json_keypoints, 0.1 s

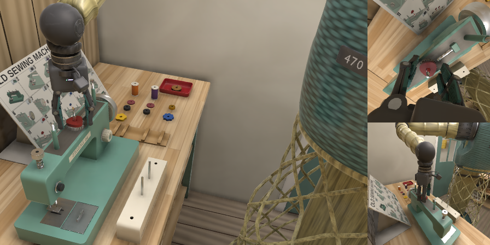R 541 -428 221, 0 0 -100, -99 12 0, 55. Base. Camera 634 265 694, -41 -70 -58, -89 45 9
{"arm": {"points": [541.1, -428.3, 340.9, 578.5, -433.1, 220.9, 503.9, -423.8, 220.8]}, "base": [0.0, 0.0, 0.000]}

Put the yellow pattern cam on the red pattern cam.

{"arm": {"points": [541.7, -427.2, 363.2, 579.2, -432.0, 243.2, 504.5, -422.7, 243.1]}, "base": [0.1, 0.0, 0.000]}
